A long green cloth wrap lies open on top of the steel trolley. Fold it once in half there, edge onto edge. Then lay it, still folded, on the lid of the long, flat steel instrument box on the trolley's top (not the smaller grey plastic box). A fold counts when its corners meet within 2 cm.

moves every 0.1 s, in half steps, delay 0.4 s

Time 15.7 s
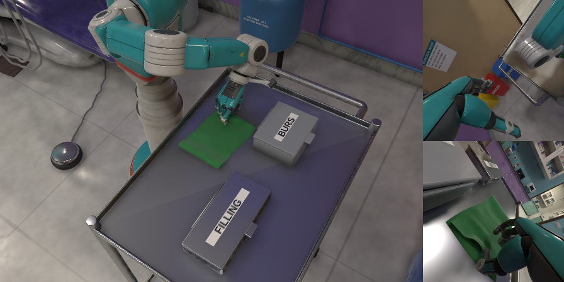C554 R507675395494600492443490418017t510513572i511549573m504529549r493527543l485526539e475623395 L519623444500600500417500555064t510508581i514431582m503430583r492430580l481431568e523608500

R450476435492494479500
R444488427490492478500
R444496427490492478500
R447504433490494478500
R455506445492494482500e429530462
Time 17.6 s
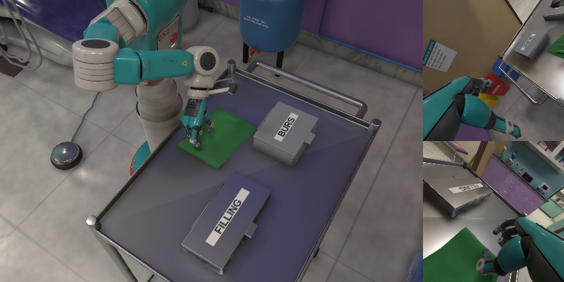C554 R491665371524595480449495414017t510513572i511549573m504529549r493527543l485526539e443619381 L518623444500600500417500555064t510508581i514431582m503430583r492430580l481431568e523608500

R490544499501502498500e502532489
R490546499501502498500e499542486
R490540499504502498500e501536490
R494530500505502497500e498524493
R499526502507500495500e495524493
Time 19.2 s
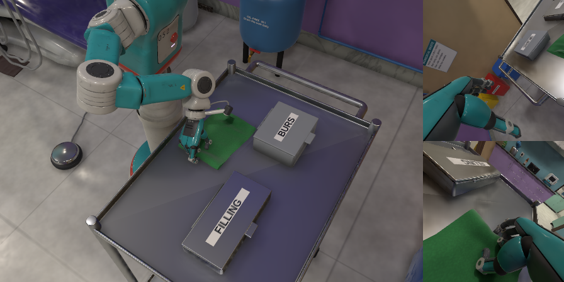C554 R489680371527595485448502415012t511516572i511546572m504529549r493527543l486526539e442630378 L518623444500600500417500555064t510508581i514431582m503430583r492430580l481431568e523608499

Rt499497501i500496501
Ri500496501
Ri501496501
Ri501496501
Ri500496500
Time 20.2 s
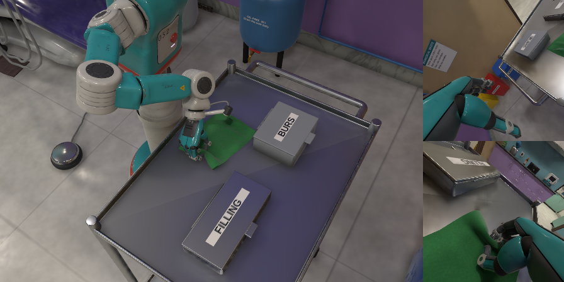C554 R489680370527595485448502415005t512517571i512534573m504529549r493526544l486526539e442630378 L518623444500600500417500555064t510508581i514431582m503430583r492430580l481431568e523608499

Rt500511498i501493495m500500498r500500498l501500499
Rt501515495i502490491l501500498
Rt501514495m500500498
Ri502489491m500500498r500500498l500500498
Rm500500498
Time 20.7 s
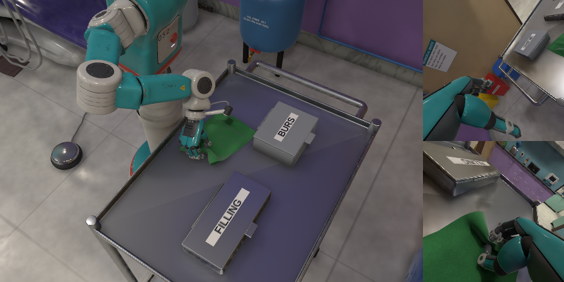C554 R489680371527595485448502415000t512520571i514530572m504529549r493526543l486526539e442630378 L518623444500600500417500555064t510508581i514431582m503430583r492430580l481431568e523608499

R499502502m500500498r500500498
Rm500500498r500500498l500500498
R499500502m500500498
R500488503499500502500m500500498r500500498
R500472503495500503500m500500498r500501499l500501499
R500460506492500503500t501514494i503488490
R500454506493500505500
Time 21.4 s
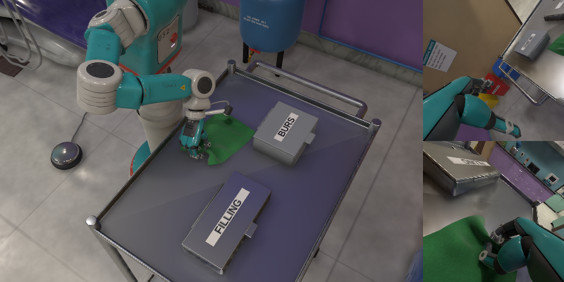C554 R489680371527595485448502415000t513521571i513530572m504529544r493526539l486526535e442630378 L518623444500600500417500555064t510508581i514431582m503430583r492430580l481431568e523608499

R503446503495500503500i503488489m500501499r500501499
R504436501496500502500
R508424499
R511414496r500501500e502462513
R512408489e504458517
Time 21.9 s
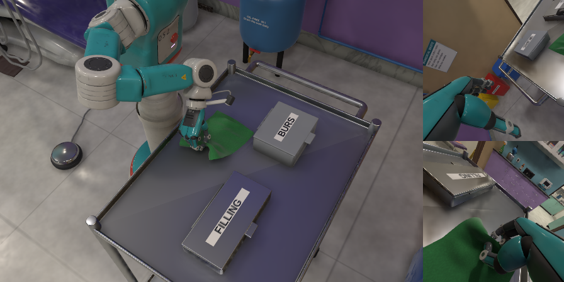C554 R490670371524595481448496415000t512522572i513531573m504529542r493527538l485527534e442626379 L518623444500600500417500555064t510508581i514431582m503430583r492430580l481431568e523608500

R514408481e508454521
R525416466e521460521
R537430452e537474519
R551458441500498500500e556490518
R562482435
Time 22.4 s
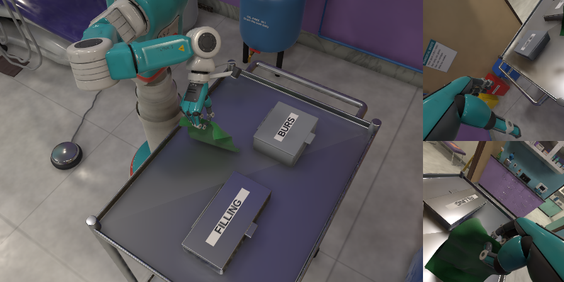C554 R493648368524595480448495415000t512522572i513531573m504530541r493529537l485527534e442616382 L518623444500600500417500555064t510508581i514431582m503430583r492430580l481431568e523608500

R563492438497498500500
R555496447497498500500
R540500461
R525502474
R511502488
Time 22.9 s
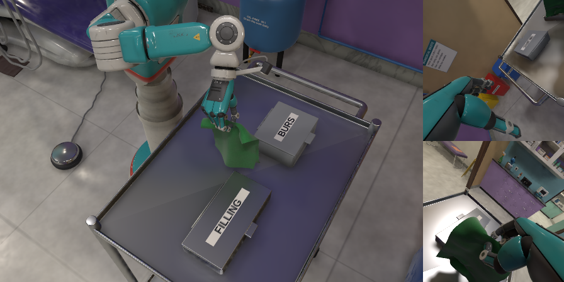C554 R507637353524595481449495414000t512522572i513531573m504530541r493529537l485527534e457614388 L519623444500600500417500555064t510508581i514431582m503430583r492430580l481431568e523608500

hold
R496500502
hold
hold
hold
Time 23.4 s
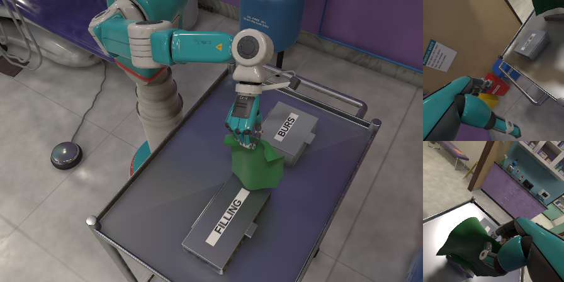C554 R514637346524595480449495414000t512522572i513531573m504530541r493529537l485527534e467617392 L518623444500600500417500555064t510508581i514431582m503430583r492430580l481431568e523608500

hold
hold
R493502505
hold
R495500506
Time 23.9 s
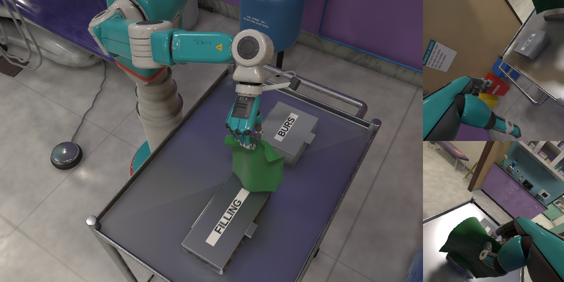C554 R514637346524595480449495414000t512522572i513531573m504530541r493529537l485527534e468617392 L518623444500600500417500555064t510508581i514431582m503430583r492430580l481431568e523608500

hold
hold
hold
hold
hold
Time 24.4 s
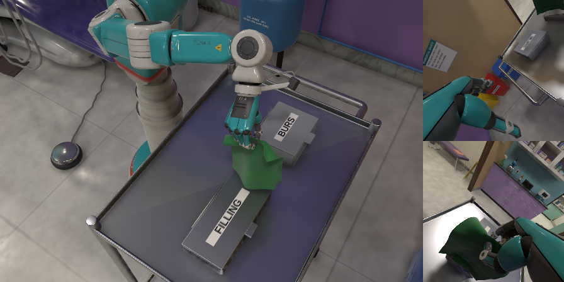C554 R514638346524595480449495414000t512522572i513531573m504530541r493529537l485527534e467617392 L518623444500600500417500555064t510508581i514431582m503430583r492430580l481431568e523608500

hold
hold
hold
hold
hold
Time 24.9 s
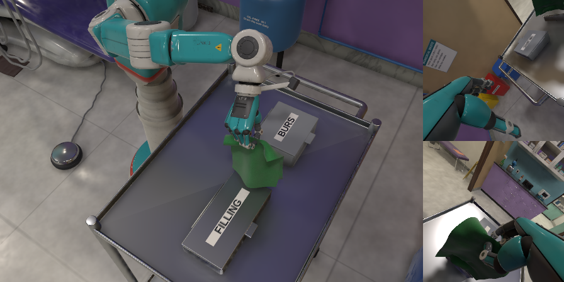C554 R514638346524595480449495414000t512522572i513531573m504530541r493529537l485527534e467617392 L518623444500600500417500555064t510508581i514431582m503430583r492430580l481431568e523608500

hold
hold
hold
hold
hold
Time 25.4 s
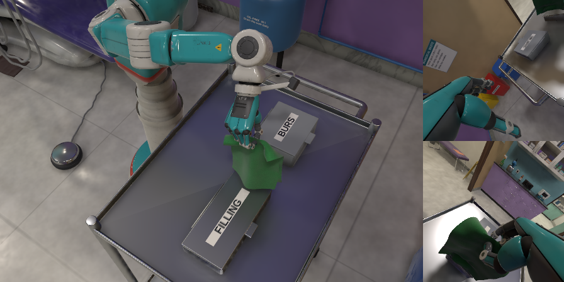C554 R514638346524595480449495414000t512522572i513531573m504530541r493529537l485527534e467617392 L518623444500600500417500555064t510508581i514431582m503430583r492430580l481431568e523608500

hold
R486504488
R476510473
R468526464
R465540461
R465552458
R463556457
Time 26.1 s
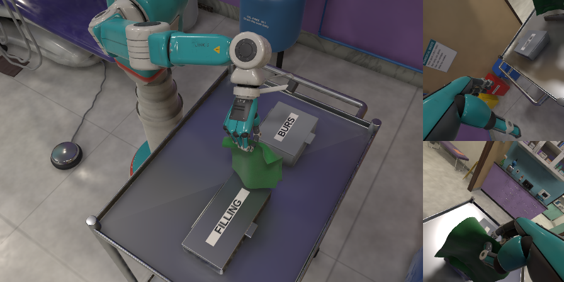C554 R512639343524595480449495414000t512522572i513531573m504530541r493529537l485527534e466618390 L519623444500600500417500555064t510508581i514431582m503430583r492430580l481431568e523608500

R463560457
R463558460
R469554465496500502500
R473548471490500505500
R476544473488500508500
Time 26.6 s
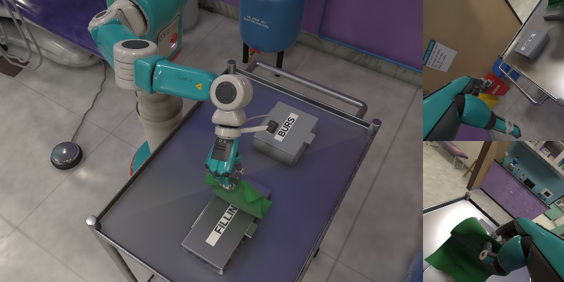C554 R503652331524595480449495414000t512522572i513531573m504530541r493529537l485527534e459625384 L518623444500600500417500555064t510508581i514431582m503430583r492430580l481431568e523608500

R477542477488500508500
R480536483486500507500
R483528485486500507500
R490516494
hold
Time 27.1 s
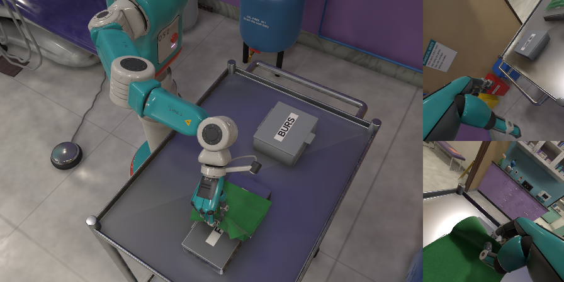C554 R497666321520594473450486415000t512522572i513531573m504530541r493529537l485527534e457632381 L518623444500600500417500555064t510508581i514431582m503430583r492430580l481431568e523608500

hold
hold
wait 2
R499496507
R499494507
hold
